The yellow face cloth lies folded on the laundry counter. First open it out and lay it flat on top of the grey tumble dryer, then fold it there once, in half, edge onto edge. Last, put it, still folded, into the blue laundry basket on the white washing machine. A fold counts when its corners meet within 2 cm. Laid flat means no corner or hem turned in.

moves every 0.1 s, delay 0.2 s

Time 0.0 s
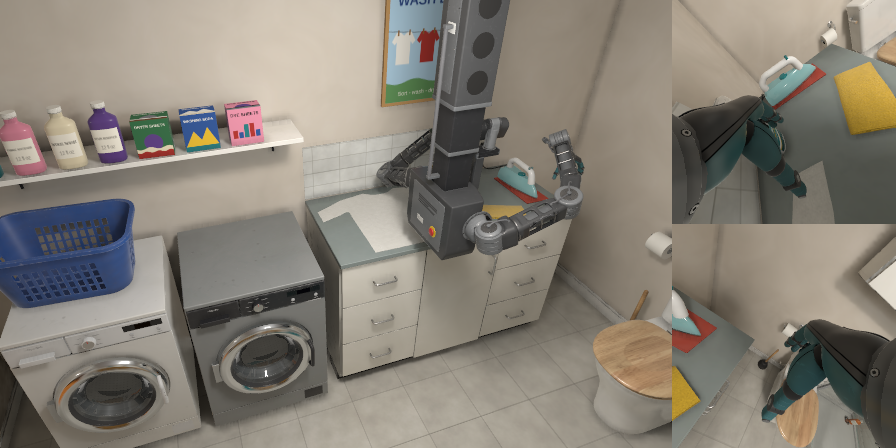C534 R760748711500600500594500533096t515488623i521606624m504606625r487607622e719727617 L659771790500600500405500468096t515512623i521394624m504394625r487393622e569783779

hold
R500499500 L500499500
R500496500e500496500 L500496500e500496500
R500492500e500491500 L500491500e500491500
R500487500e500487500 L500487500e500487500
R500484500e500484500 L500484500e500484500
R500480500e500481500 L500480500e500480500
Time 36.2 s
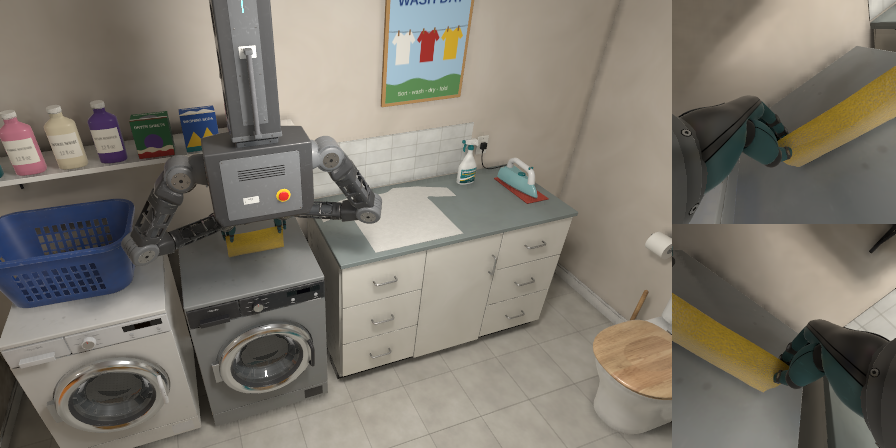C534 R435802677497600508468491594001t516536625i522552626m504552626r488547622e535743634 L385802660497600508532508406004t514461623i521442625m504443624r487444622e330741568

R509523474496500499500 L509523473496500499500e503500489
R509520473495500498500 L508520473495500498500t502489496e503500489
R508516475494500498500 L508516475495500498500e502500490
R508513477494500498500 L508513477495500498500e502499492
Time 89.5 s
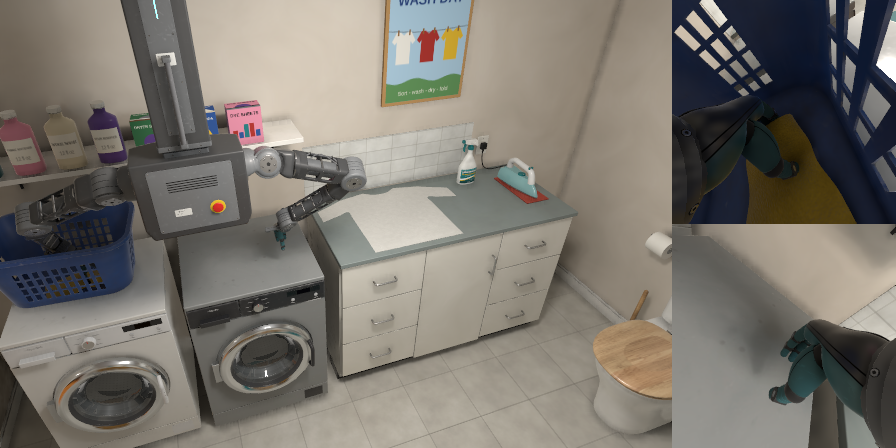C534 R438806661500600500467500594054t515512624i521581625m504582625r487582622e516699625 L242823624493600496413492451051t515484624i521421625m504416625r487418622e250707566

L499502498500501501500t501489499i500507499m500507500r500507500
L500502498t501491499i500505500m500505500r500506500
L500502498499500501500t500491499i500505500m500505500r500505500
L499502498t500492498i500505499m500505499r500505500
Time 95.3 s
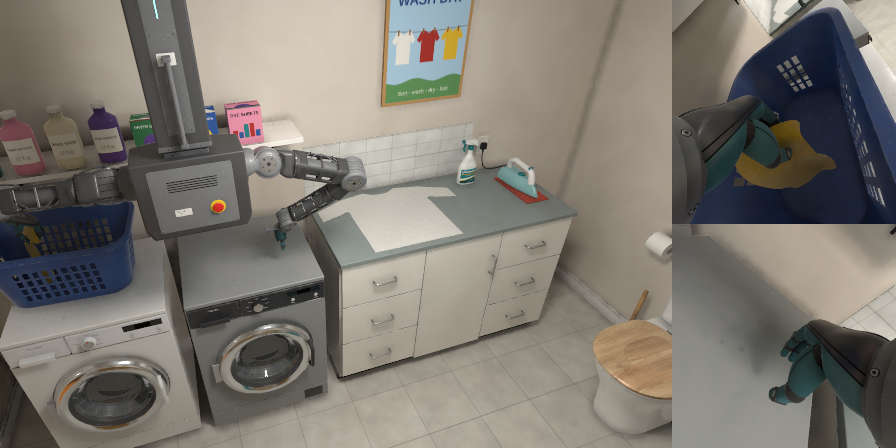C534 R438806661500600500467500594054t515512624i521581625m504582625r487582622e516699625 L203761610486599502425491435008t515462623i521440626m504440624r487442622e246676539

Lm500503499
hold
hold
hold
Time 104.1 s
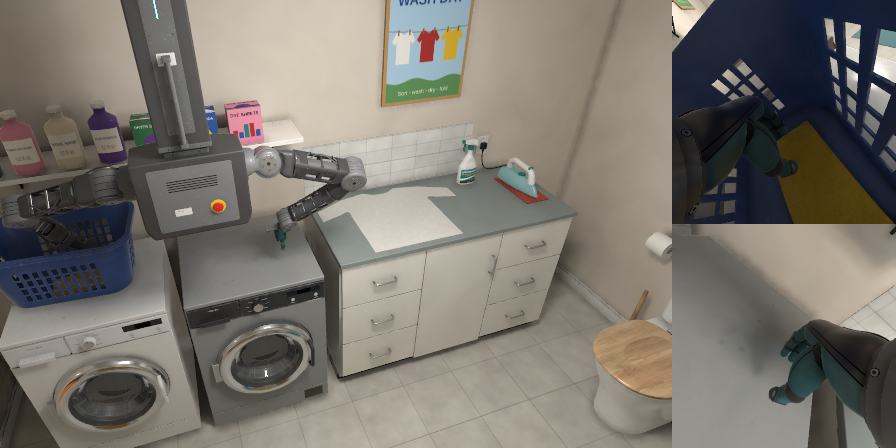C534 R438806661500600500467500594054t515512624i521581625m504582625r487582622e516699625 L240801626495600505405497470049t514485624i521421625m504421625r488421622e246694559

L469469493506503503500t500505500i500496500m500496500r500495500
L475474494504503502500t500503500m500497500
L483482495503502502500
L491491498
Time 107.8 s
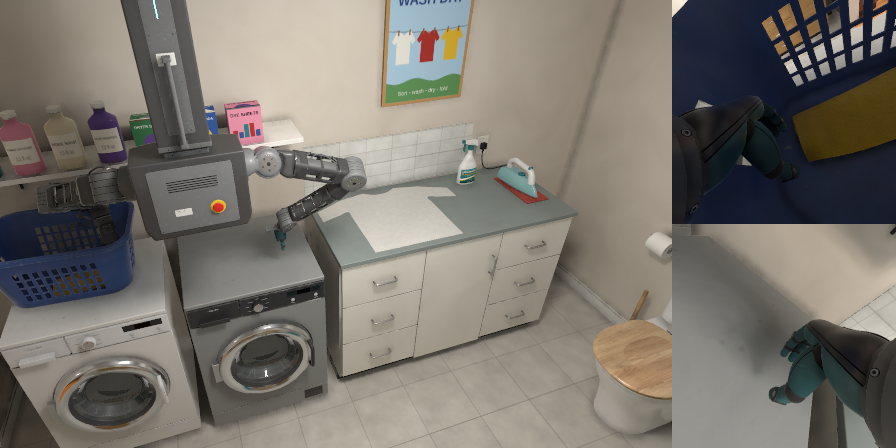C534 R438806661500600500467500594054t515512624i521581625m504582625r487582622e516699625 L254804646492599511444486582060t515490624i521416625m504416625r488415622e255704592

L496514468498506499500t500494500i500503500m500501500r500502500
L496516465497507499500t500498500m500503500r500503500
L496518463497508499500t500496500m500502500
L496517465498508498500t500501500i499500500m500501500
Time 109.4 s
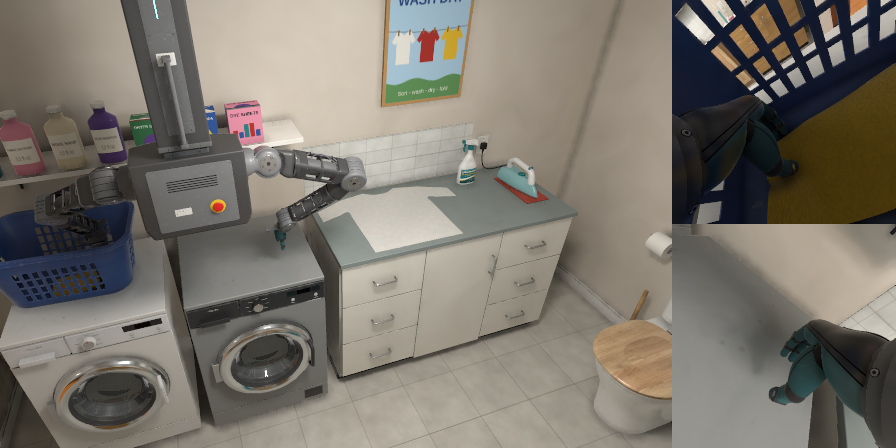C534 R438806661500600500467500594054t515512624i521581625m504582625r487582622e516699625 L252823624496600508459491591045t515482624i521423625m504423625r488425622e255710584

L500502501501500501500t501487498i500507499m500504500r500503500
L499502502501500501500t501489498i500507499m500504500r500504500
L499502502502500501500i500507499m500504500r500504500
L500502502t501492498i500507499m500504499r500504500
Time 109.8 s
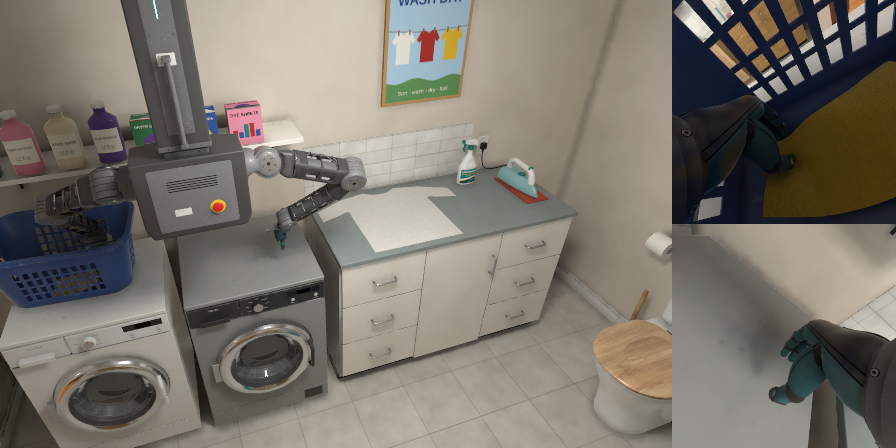C534 R438806661500600500467500594054t515512624i521581625m504582625r487582622e516699625 L251823625495599510459489590029t515472623i521429625m504428625r488429622e255710584

L500502501502500501500t501493498i500507499m500504499r500504500
L499501502502500501500t501493499
L499501502503500501500m500502500
L499501503504500501500t501494499i499505499m500502500r500502500
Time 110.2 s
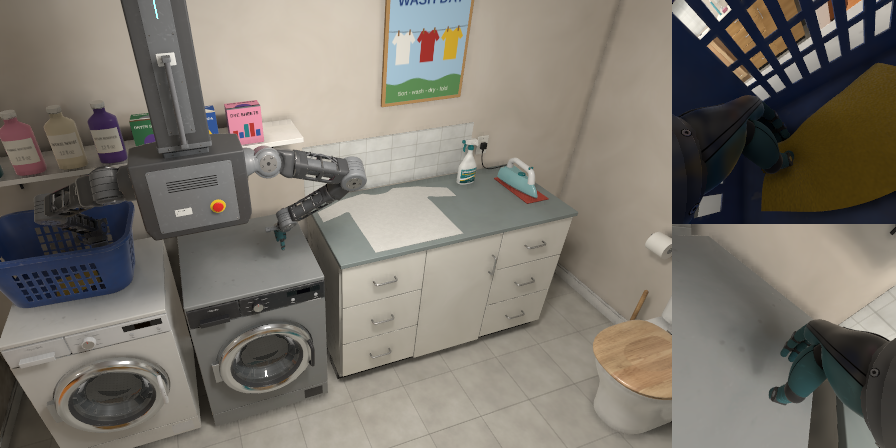C534 R438806661500600500467500594054t515512624i521581625m504582625r487582622e516699625 L251824626494599513459485590020t515468622i521433624m504433624r488434622e254709584

L499501502504500502500t501494499i499505499m500502500r500502500
L500501503503500502500i499506499m500502500r500503500
L499501503502500501500t501495499m500502500
L499501504i500505499m500502500r500502500
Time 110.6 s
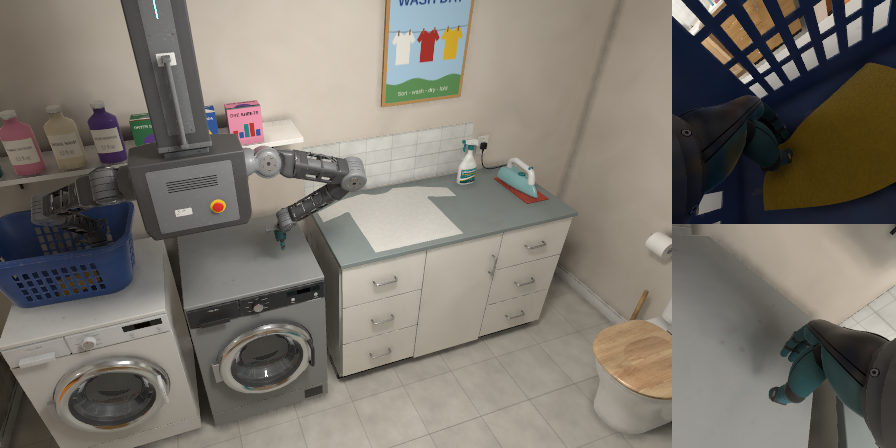C534 R438806661500600500467500594054t515512624i521581625m504582625r487582622e516699625 L250823627491598518459480589013t515464622i521436624m504435624r488436622e253708582

L499500503t501496499m500502500r500502500
L500500503t501496499i500504499m500502500
Lt501495499i500504500m500502500r500502500
Li500504500
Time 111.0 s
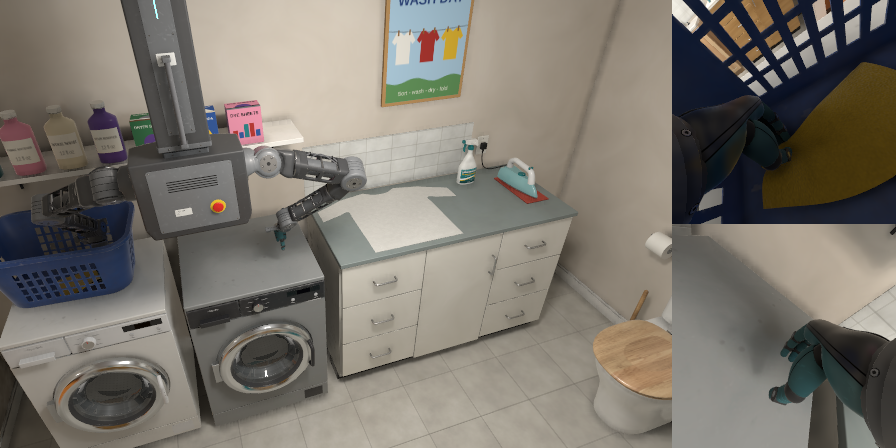C534 R438806661500600500467500594054t515512624i521581625m504582625r487582622e516699625 L250823629491598519459479589010t515462621i521438624m504437624r488438622e254708582

L499498501i500505499r500502500
L499495501t501495499m500502500r500503500
L498487502t501494499i500505499
L497481504
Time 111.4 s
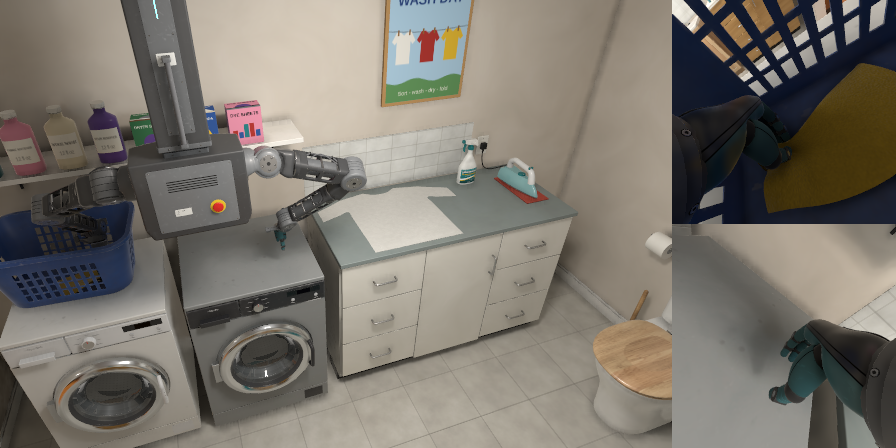C534 R438806661500600500467500594054t515512624i521581625m504582625r487582622e516699625 L250823629491598519459479589008t515461622i521440624m504438624r488440622e253708582

L496477506i500505499m500503499r500502500
L495477507t501493498
L493477511i500506499m500503500r500502500e496488502
L491478515m500503500e498490507
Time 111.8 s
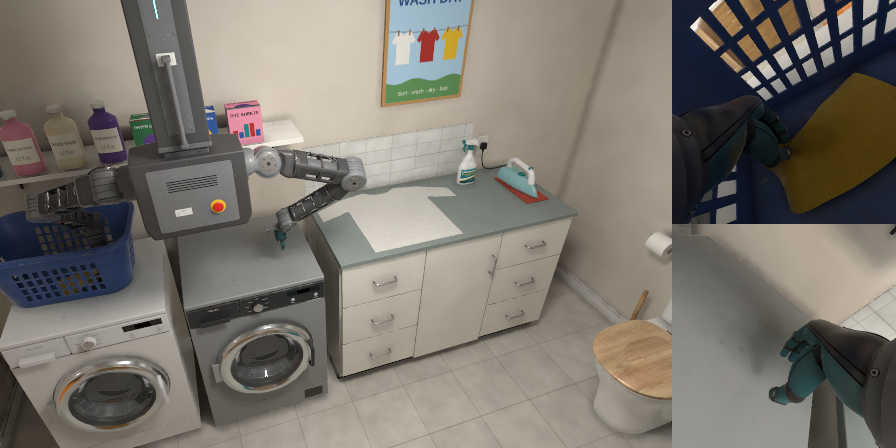C534 R438806661500600500467500594054t515512624i521581625m504582625r487582622e516699625 L248814631491598519459479589006t515461622i521441624m504439624r488442622e251704580

L490478518t501492497m500504499
L490478517i499506498m500504499r500502499
L491480516t501491497
L492483513
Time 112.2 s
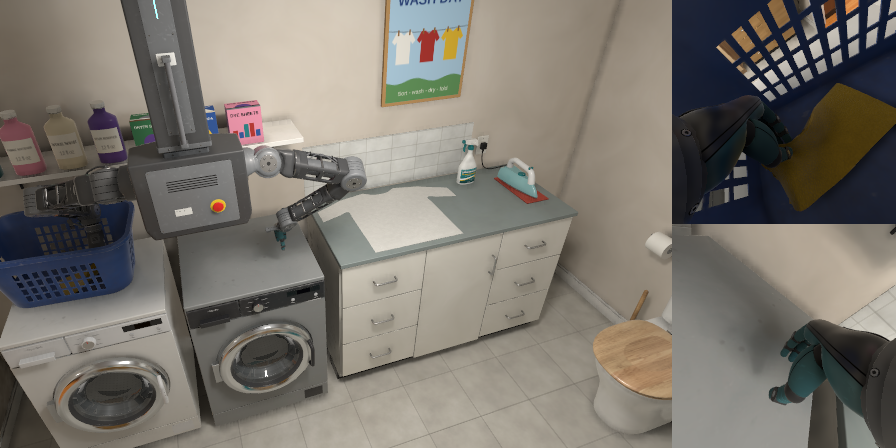C534 R438806661500600500467500594054t515512624i521581625m504582625r487582622e516699625 L244804637491598519459479589005t515461623i521442625m504440625r488444622e250700582

L495491508
L498497503i500506498
hold
Lt501490497
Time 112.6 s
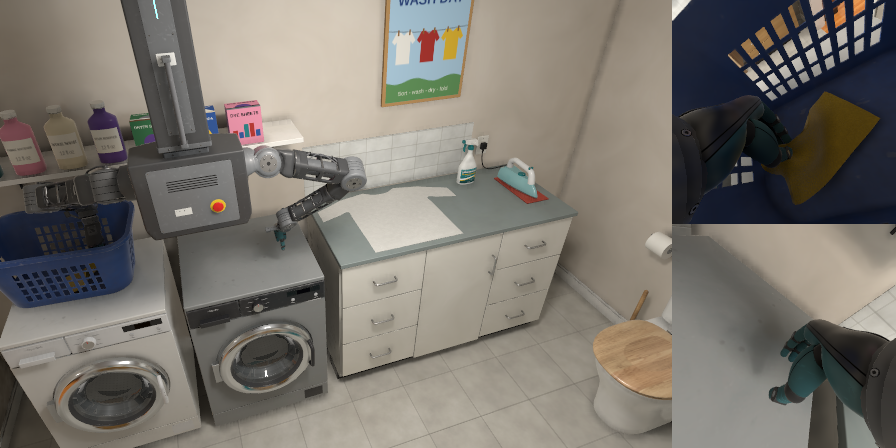C534 R438806661500600500467500594054t515512624i521581625m504582625r487582622e516699625 L242800641491598519459479589005t515462623i521442625m504441625r488445621e250699584

L500500500
Lm500504499
Li500507498r500501500
L501501500
L504504500501500500500t501490496
L508508499502499501500t501489496i499507498
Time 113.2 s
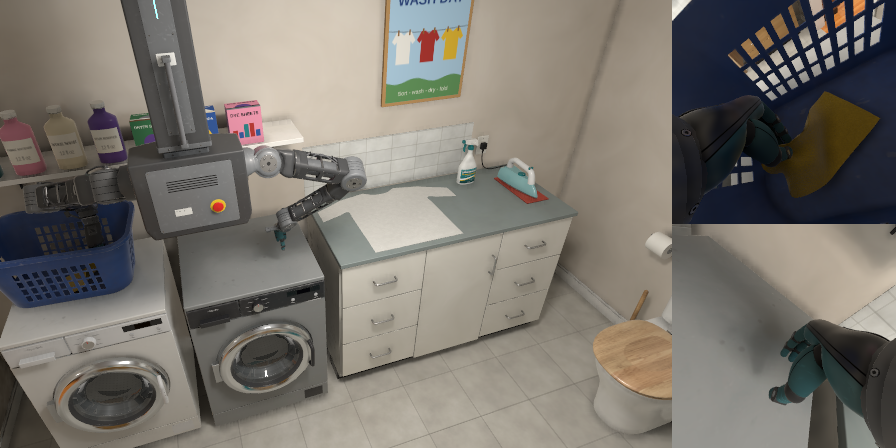C534 R438806661500600500467500594054t515512624i521581625m504582625r487582622e516699625 L242800641491598519459479589005t515461623i521442625m504441625r488445621e250699584

L513513498503498501500m500504498r500501500
L516517498503498501500
L517518498503499502500
L516518497504499502500
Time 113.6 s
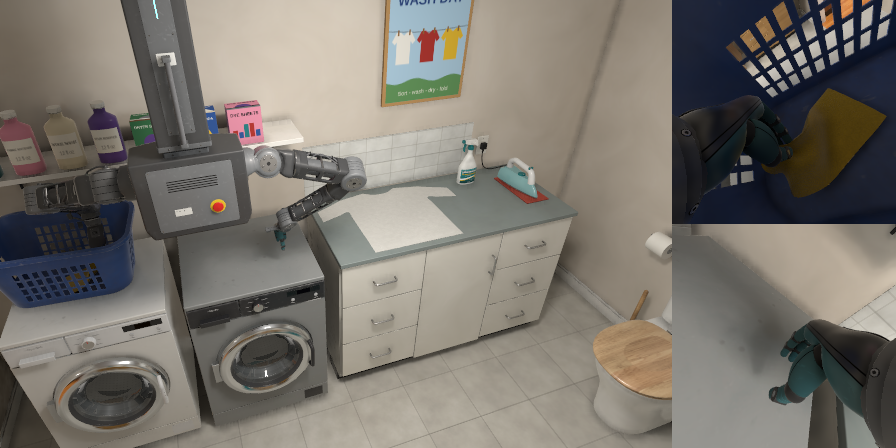C534 R438806661500600500467500594054t515512624i521581625m504582625r487582622e516699625 L246804641490597522458476588005t515462623i521443625m504441625r488446621e251701583

L513519494503499501500m501504499
L510519492502499501500
L507518492502500501500
L504516490502501501500e500502497
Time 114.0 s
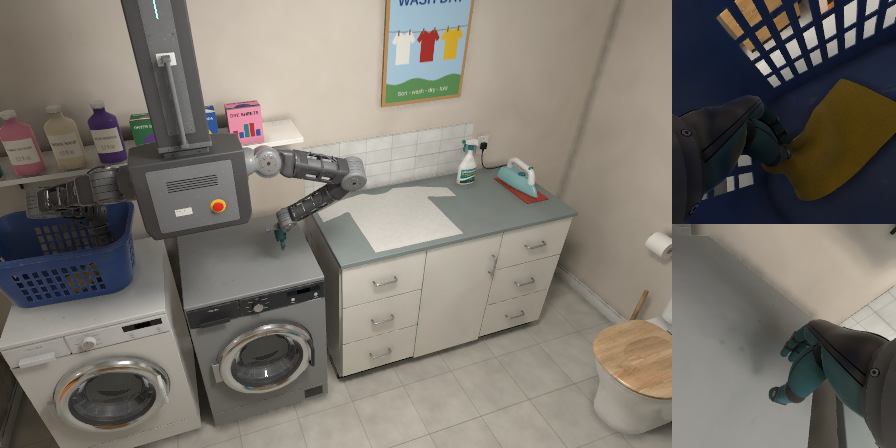C534 R438806661500600500467500594054t515512624i521581625m504582625r487582622e516699625 L251811640487596525457472586005t515462623i521443625m504441625r488447621e251703582

L498513486
L494509484501501500500
L492508482500502499500
L492508484
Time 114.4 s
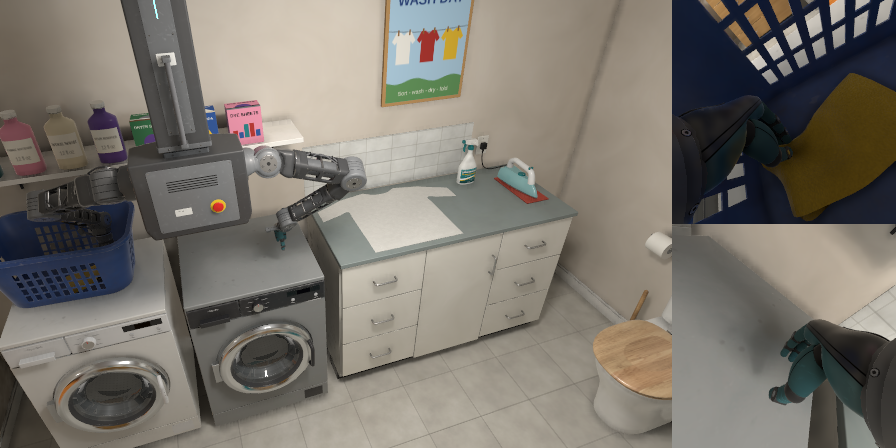C534 R438806661500600500467500594054t515512624i521581625m504582625r487582622e516699625 L253818636486595528458469585005t515462623i521443625m504442625r488447621e251704581

L493506486500501500500
L495505489500501500500
L498503493499501500500t501492498i500505499m500503499r500499500
L500501497t501501500i500499500m500499500r500494500
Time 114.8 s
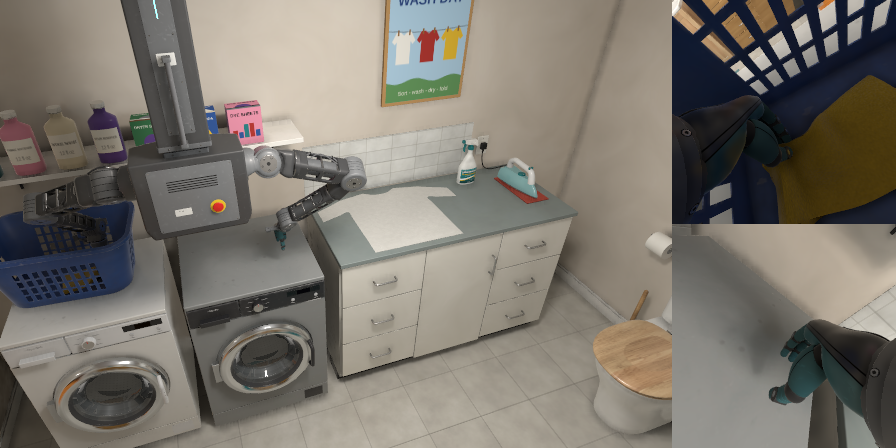C534 R438806661500600500467500594054t515512624i521581625m504582625r487582622e516699625 L250821628487595528460469586005t515462623i521443625m504442625r488447621e250704576

L501500498t500505501i500497500m500498500r500492500
L501500498499500500500t500509501i500494500m500495500r500491500
L500500498t500509501i500494500m500495500
L501500499499500499500t500508500i500493500m500494500r500494500
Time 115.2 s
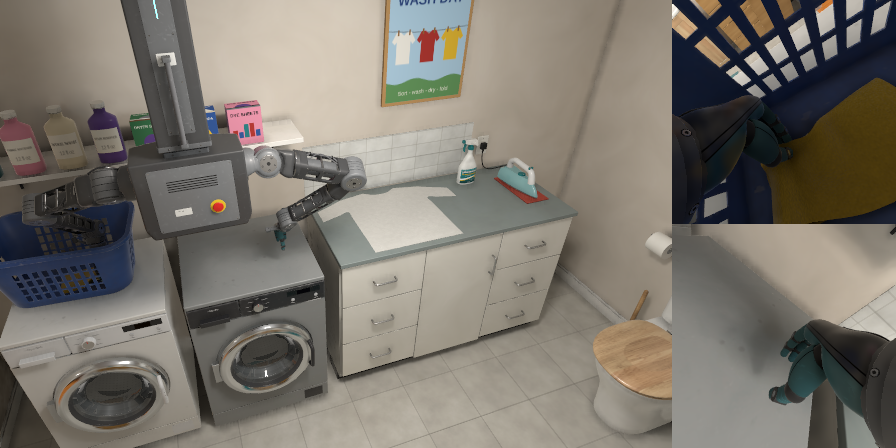C534 R438806661500600500467500594054t515512624i521581625m504582625r487582622e516699625 L250821627488595527461470587010t515465624i521441625m504440625r488440621e250705576

L501500498t500504500i500496500
L501500498t500504500i500496500m500495500r500494500
L501499498499500500500i500497500
L500498498498500500500t500505500i500495500m500495500r500495500
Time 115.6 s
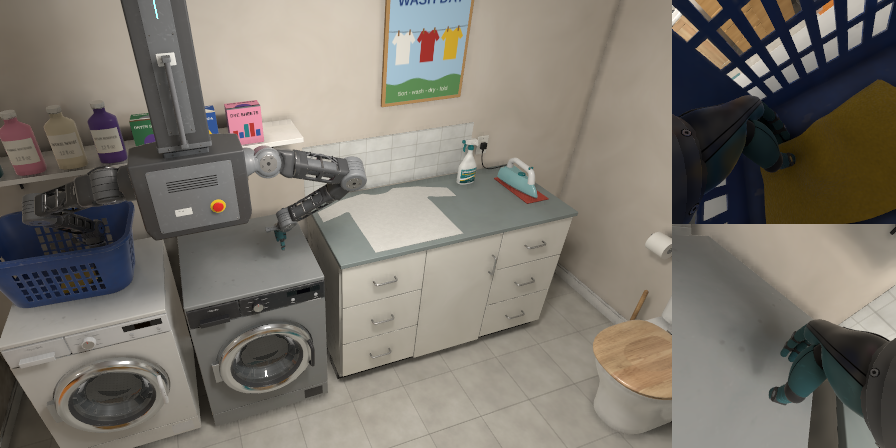C534 R438806661500600500467500594054t515512624i521581625m504582625r487582622e516699625 L250822626488596526460472587025t515473624i521433625m504434625r488434621e250705576

L501495498497500499500
L501491498497500498500t500505500i500495500m500495500r500495500
L501488502496499498500
L501485507496498498500t500504500i500497500m500497500r500496500
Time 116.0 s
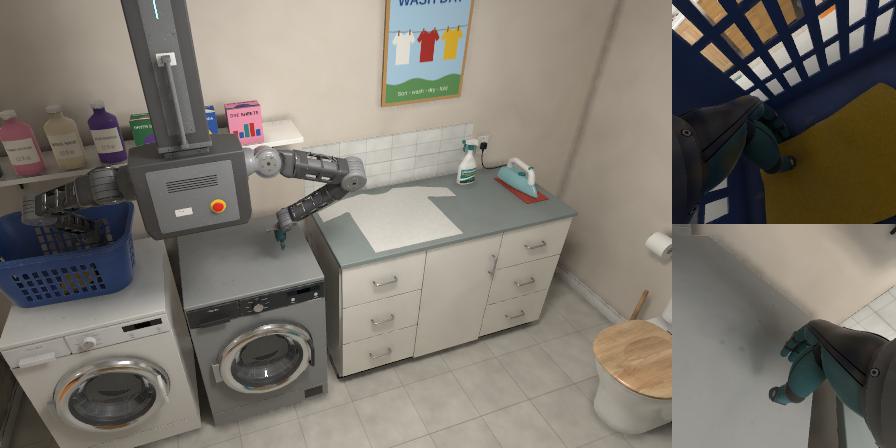C534 R438806661500600500467500594054t515512624i521581625m504582625r487582622e516699625 L250821625489597524460474588033t515477624i521429625m504429625r488429621e250704576

L502481519496495498500m500498500
L501476528496493498500i500498500m500498500r500498500
L502474536496491498500
L502475535497491498500t501501500i500498500m500498500e506497525
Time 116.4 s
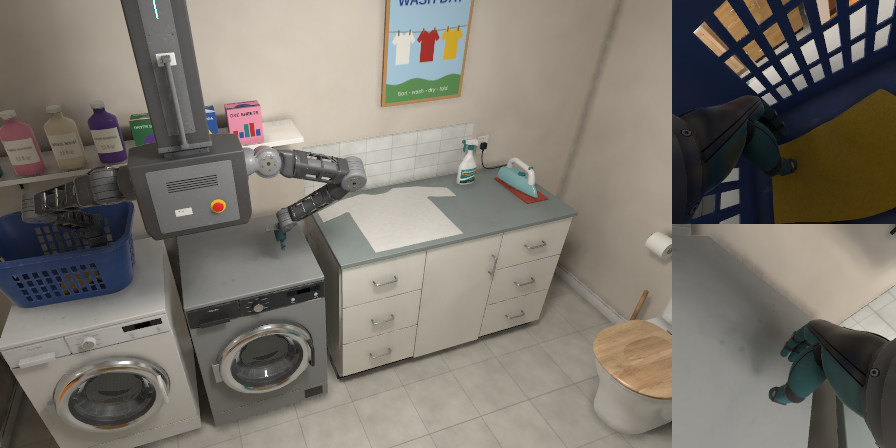C534 R438806661500600500467500594054t515512624i521581625m504582625r487582622e516699625 L251814628491598518456480588041t515481624i521425625m504425625r488424621e250703578

L502480529497493499500i500499500m500499500
L501485520498495499500
L501493510t500501500
hold
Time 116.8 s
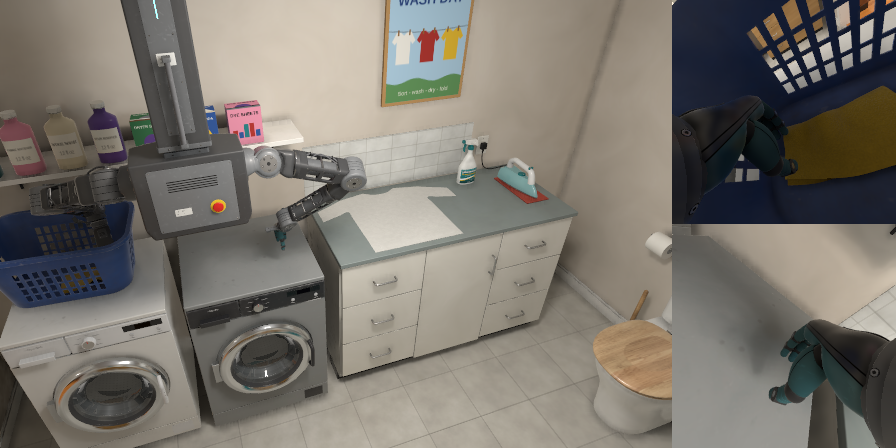C534 R438806661500600500467500594054t515512624i521581625m504582625r487582622e516699625 L251803642492599512445486582045t515482624i521423625m504423625r488423621e253702589

hold
Lr500499500
L498499499500498500500
L497497497499495500500t500501500i500499500m500499500
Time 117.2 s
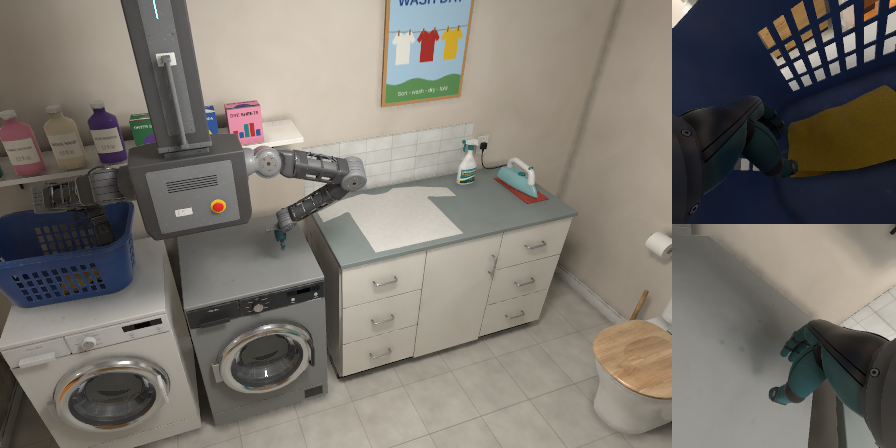C534 R438806661500600500467500594054t515512624i521581625m504582625r487582622e516699625 L252802644492599511444486582045t515483624i521423625m504423625r488423621e253702589

L494495495499490500500r500499500
L492494494498486500500t500502500i500498500m500498500r500498500
L491492492498484500500
L490491491498483499500t500502500i500498500m500498500r500498500
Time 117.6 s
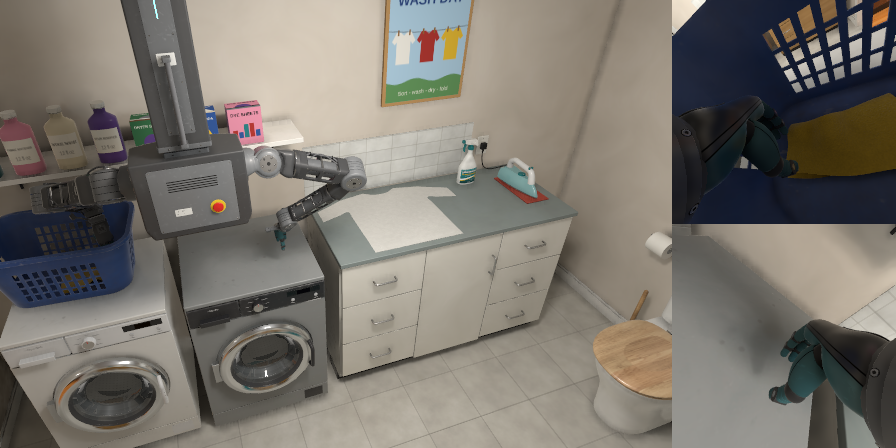C534 R438806661500600500467500594054t515512624i521581625m504582625r487582622e516699625 L249800642491599509434488574047t515484624i521422625m504422625r488422621e252701587

L489491491498483499500
L489491492498483499500t500502500i500498500m500498500r500498500
L490491492498482499500
L489491491497482500500t500502500i500498500r500498500
